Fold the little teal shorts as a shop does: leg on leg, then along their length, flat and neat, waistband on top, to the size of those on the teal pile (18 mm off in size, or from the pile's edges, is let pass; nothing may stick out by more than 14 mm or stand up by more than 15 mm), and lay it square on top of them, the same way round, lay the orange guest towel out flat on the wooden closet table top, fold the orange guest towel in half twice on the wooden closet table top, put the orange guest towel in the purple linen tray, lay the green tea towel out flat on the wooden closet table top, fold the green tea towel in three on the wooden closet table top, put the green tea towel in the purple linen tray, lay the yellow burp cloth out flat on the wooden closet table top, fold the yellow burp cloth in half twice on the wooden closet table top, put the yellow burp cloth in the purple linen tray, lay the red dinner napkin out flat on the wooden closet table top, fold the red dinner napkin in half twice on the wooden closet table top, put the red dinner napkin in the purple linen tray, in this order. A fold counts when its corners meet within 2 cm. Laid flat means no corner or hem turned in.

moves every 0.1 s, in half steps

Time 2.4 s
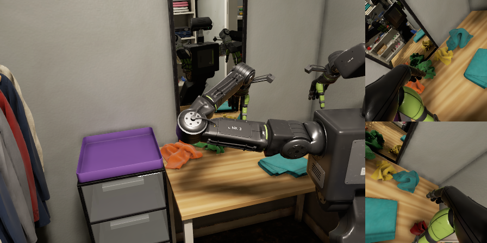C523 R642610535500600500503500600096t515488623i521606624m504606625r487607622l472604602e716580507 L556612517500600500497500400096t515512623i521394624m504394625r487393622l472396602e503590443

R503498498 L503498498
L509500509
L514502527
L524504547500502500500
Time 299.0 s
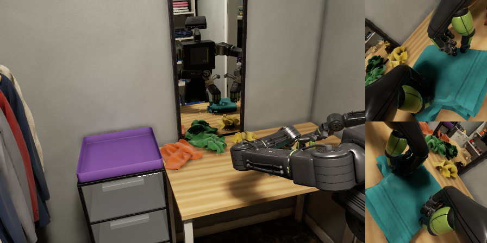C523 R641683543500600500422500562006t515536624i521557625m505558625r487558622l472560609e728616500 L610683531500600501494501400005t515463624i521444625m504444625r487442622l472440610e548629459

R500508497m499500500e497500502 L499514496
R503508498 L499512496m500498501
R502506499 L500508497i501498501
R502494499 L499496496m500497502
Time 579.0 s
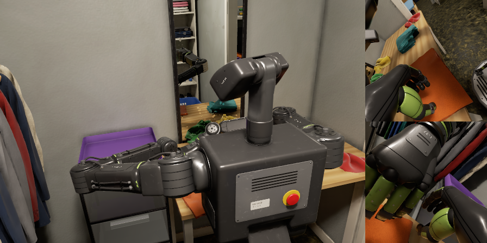C523 R492671504474596491409472468035t515521624i521572626m504572625r487573621l473575609e597615502 L505671479500600500408500461036t515478625i521428625m504427625r488428622l472425609e419622430

hold
hold
hold
R518498504 L517496503
R535500514i500501500m500501500r500501500l500501500 L535496507500498503500t500501500r500499500
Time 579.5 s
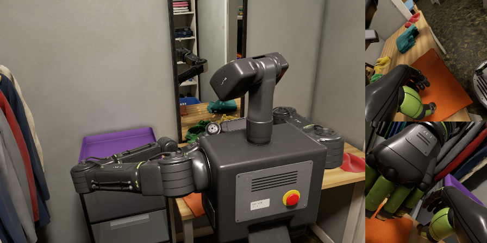C523 R493671504474596491409472468035t515521624i521572626m504572625r487573621l473575609e598615502 L506671479500600500408500461036t515478625i521428625m504427625r488428622l472425609e420622431

R554500523498498501500 L555496511498494504500
R566502526498498504500t500499501i500501500r500501500l500501500e552512494 L568496515498494507500i500499500
R573502528 L572494514498494507500
R573504528t500499500i500501500m500501500r500501500l500501500 L572494514498492507500m500499500l500499500
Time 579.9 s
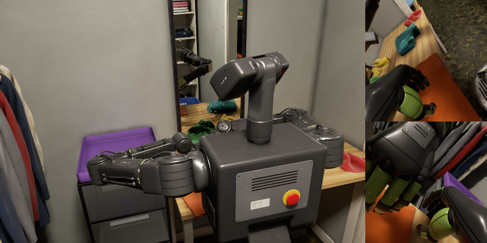C523 R506672510472595490410470468037t515520625i521573626m504573625r487574622l473576609e609617501 L518671483496600498409495458037t515479625i521427625m504427625r488427622l472425609e429625445

R569504526498498501500 L571496512498492507500e561502570
R569502526500498503500r500501500 L572494514498494507500t500501500r500499500e564498567
R570504528500498503500t500499500 L572494517498494504500e568500562
R571504525i500501500m500501500r500501500l500501500 L570494518498494504500
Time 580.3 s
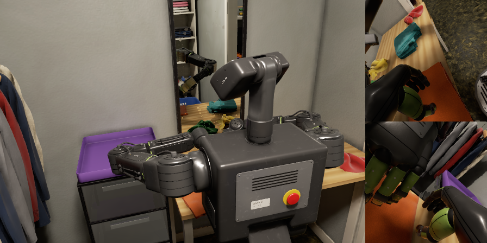C523 R521673516470595490411469467039t515520624i521574626m504574625r487575622l473576609e620620498 L534670486492600495412490453038t515480625i521427625m504426625r488426622l472424609e443625459

R571504525498498501500e539506486 L569496516498494507500
R572502527t500499500l500501500e535502487 L572496517499494506500i500499500l500499500
R571504530500498503500e531506485 L572496517498494504500
R567506528e527506486 L566494516498492504500
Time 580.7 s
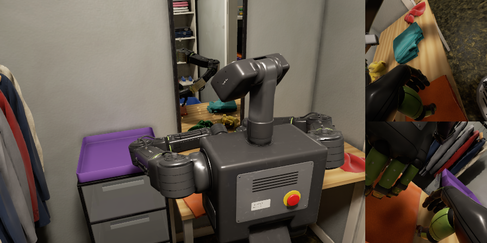C523 R537674523469594489412467466040t515519624i521574626m504575625r487575622l473577609e629622494 L549670490488599492415485450039t515480625i521426625m504426625r488426622l472423609e459625470

R554504520498500501500e519504491 L553494511498494504500
R537502513498500501500e511504495 L538496504500496503500
R518498507 L518496501501498502500
R503498500
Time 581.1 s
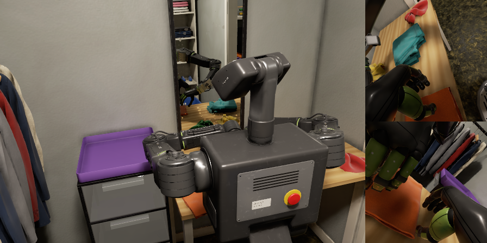C523 R546675526467594488413465466041t515519624i521574626m504575625r487575622l473577609e632622493 L558669492485598491417482447039t515480625i521426625m504426625r488426622l472423609e469623474

hold
hold
hold
L500498497
